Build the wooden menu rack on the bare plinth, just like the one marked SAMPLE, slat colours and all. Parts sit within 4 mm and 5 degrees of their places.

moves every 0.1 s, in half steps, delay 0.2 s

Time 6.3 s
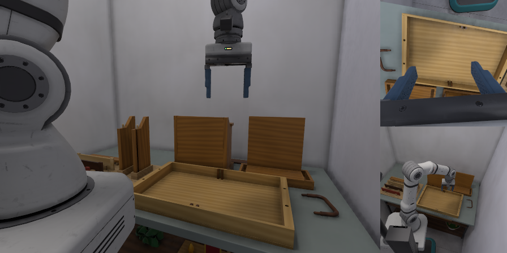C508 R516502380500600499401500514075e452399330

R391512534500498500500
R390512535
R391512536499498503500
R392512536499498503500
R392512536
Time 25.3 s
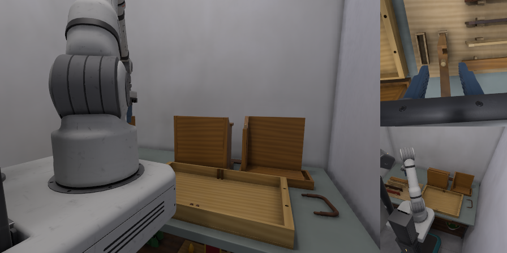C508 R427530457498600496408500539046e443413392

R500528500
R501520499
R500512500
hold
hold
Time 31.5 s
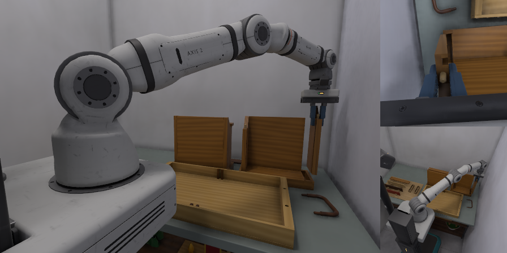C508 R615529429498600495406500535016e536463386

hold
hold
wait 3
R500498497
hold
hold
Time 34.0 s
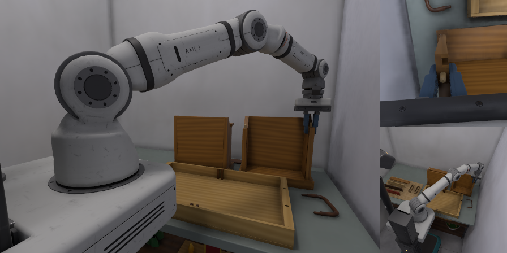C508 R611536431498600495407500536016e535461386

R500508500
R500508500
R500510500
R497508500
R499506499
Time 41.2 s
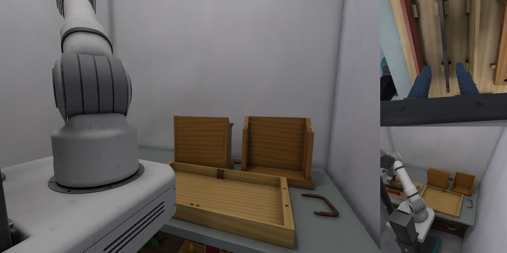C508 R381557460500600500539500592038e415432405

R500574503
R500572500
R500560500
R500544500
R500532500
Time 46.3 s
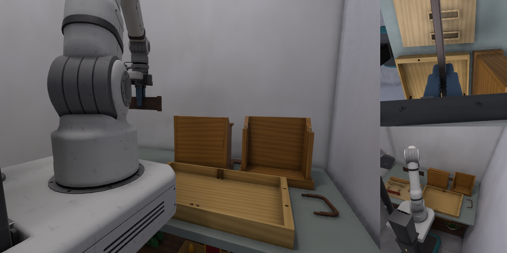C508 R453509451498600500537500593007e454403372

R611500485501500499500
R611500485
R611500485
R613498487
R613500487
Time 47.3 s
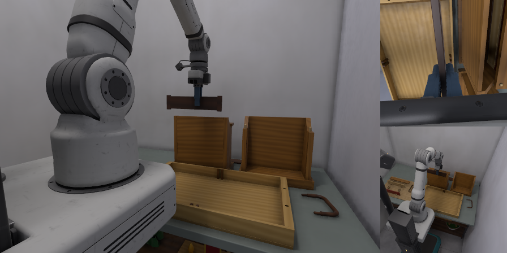C508 R512509443498600501537500593007e473405373

R611500485
R611500485
R611500485
R611500485
R613500487
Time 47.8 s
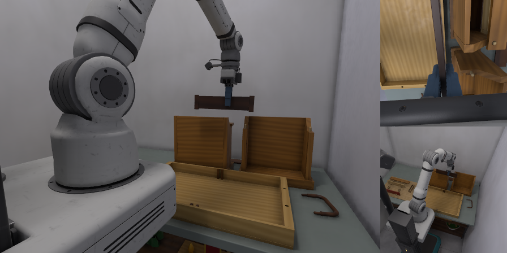C508 R541509440497600501536500593007e487410376

R611500485
R611500485
R611500485
R604504487
R593512487
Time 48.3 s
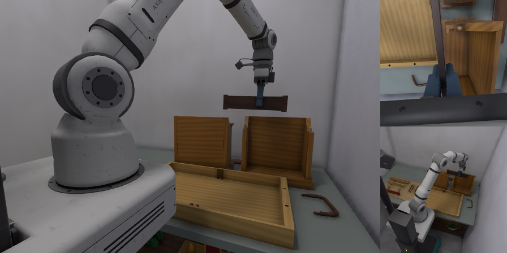C508 R570509436497600501536500593007e504420380

R568528490
R541540495
R517550497
R504552499
R500546500
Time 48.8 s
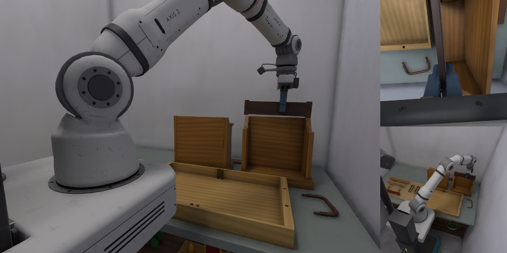C508 R586517434498600501536500593007e515430382

R500534500
R499518499
hold
R500498500
hold
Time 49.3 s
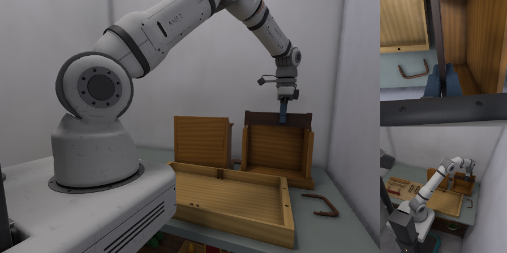C508 R586525434498600501536500593007e517433383

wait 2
R500502500
R500504500501498501500
R500508503
R501508501
R500508503
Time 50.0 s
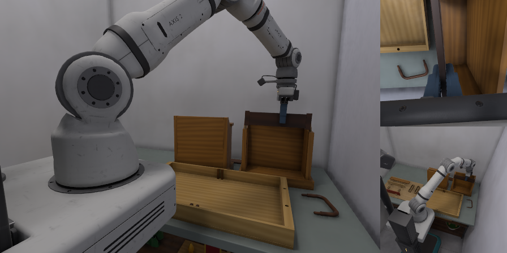C508 R586526434497600501535500594007e517433383

R500506500
R500506500
R499506499
R500504500
R504502499
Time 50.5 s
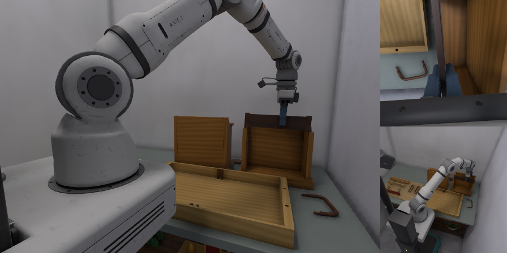C508 R586528434497600501535500594007e518434384

R506502497
R506502497
R504502499
R501502499499500499500
R500502500499500496500
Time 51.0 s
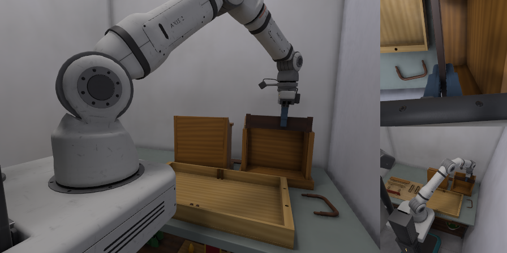C508 R587529434497600501536500593007e519435384

R499502501
R500502500500500497500
hold
R500500500
hold
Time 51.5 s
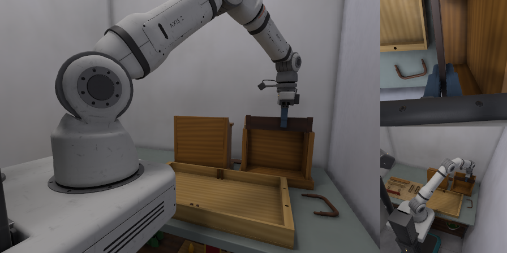C508 R587530434500600501536500593007e518434384

hold
R497510500
R496524501
R496540501
R497550500
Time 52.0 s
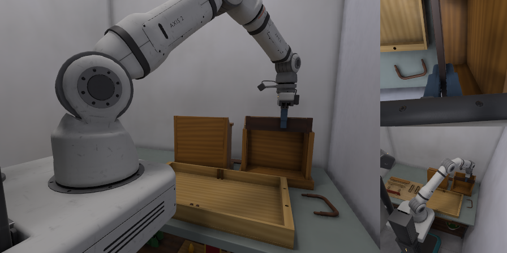C508 R587532434500600501536500593007e518435384

R499562499
R499572499
R500578500
R500576500
R500574500
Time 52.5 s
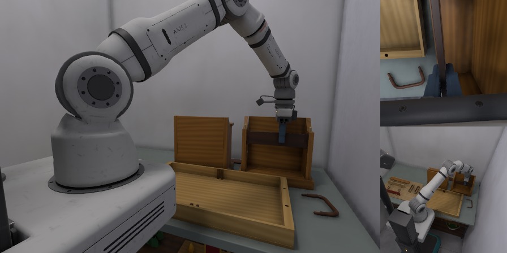C508 R586549434499600500536500593007e522442387

R499574499
R499572499
R500566500
R500548500
R499532499
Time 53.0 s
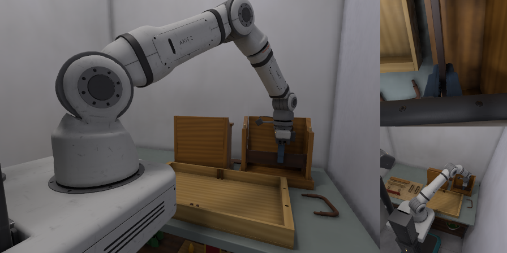C508 R586568434500600500536500593007e527452391

R499522499
R499518499
hold
hold
R500502500
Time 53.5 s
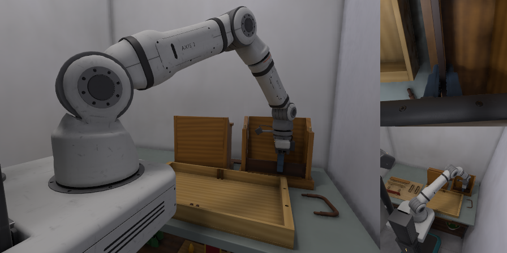C508 R587574434500600501536500593007e529456392

hold
R500502500500500500519
hold
hold
hold
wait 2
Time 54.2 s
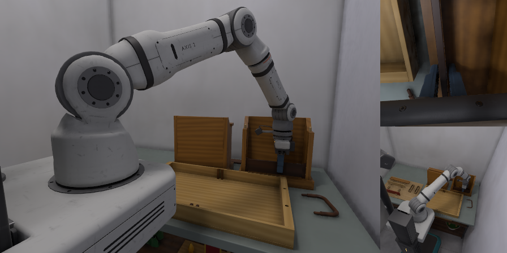C508 R587574434500600501536500593024e529456392

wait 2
R499486499
R499470499
R500442500
R500418500
R500398500
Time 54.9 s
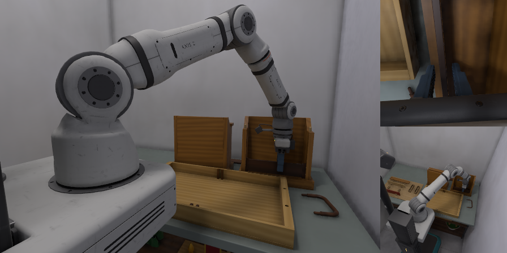C508 R586570434500600501536500593026e527452391

R500390500
R500388500
R500390500
R500388500
R500390500
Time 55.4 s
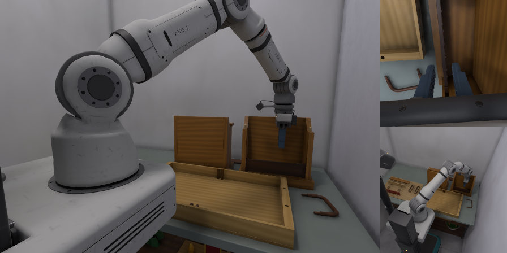C508 R586543434500600501536499593026e520438386

R493396502
R485406505499500501512
R461432509
R434458514
R410482519
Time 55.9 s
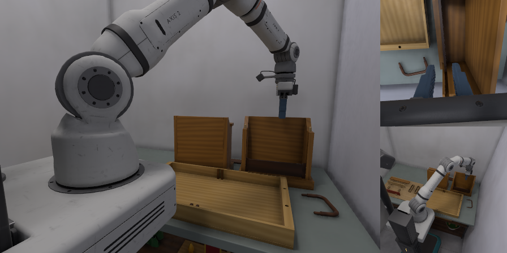C508 R584516435500600500536500593033e512428382

R397494523
R392500523
R390500522
R390500522
R392502523500502500500
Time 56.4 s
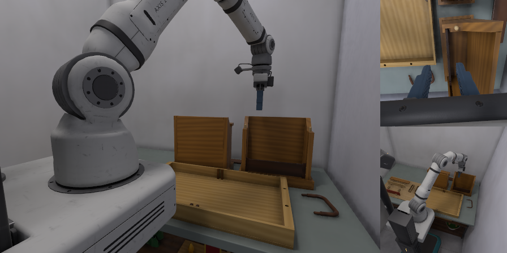C508 R559513440500600500536500593038e497417381

R392502523
R390502522
R390504522
R392508523
R393514525
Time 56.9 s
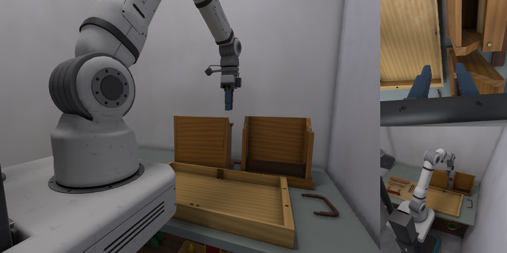C508 R531514446500600500537500593038e482410379

R392518523
R393524522
R396528522
R396532522
R396532522501502501500
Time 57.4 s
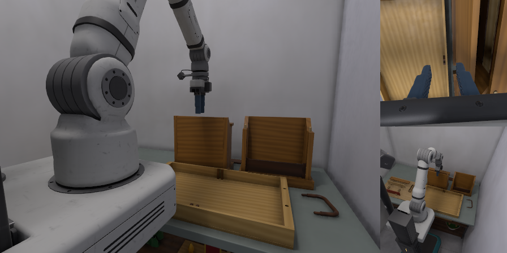C508 R503519452501600500536500593038e471408381

R396532522
R396532522
R396532522
R396532522
R396532522
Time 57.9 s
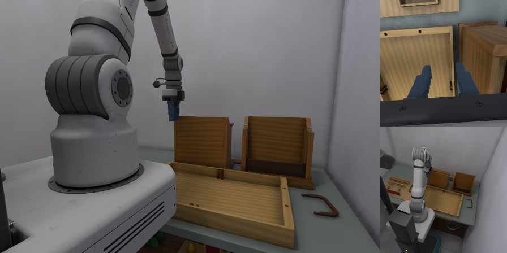C508 R475527457500600500537500593038e462410387

R396532522
R396532522
R396532522499502501500
R396532522
R397532523
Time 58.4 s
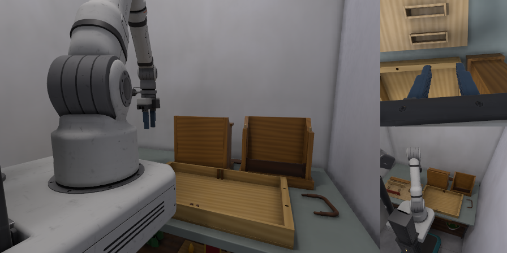C508 R448536463501600500537500593038e450415396

R396532522
R396532522
R396532522
R396532522
R396532522
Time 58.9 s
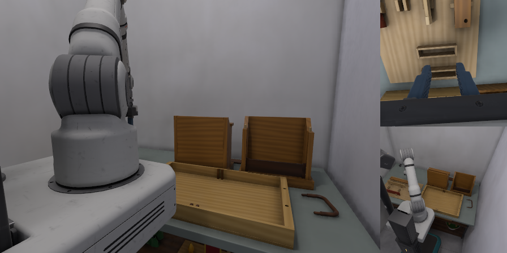C508 R421544469500600500538500592038e436423404

R397532523
R404530522
R413526519501502501500
R435518513
R459512508
